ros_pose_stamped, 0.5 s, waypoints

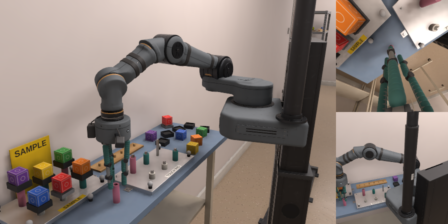R 433 380 73, 0 0 -100, -17 -99 0, 34. Base. Camera 46 1133 543, 27 -92 -29, -96 -28 0
pose: {position: {x: 0.4326, y: 0.3800, z: 0.0733}, orientation: {x: -0.996, y: 0.085, z: 0.000, w: 0.001}}
gripper: {position: 0.0343}
base: {forward: 0.0000, left: 0.0000, turn_left: 0.000}

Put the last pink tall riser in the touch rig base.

pose: {position: {x: 0.4328, y: 0.3797, z: 0.0487}, orientation: {x: -0.996, y: 0.085, z: 0.000, w: 0.001}}
gripper: {position: 0.0273}
base: {forward: 0.0000, left: 0.0001, turn_left: 0.000}
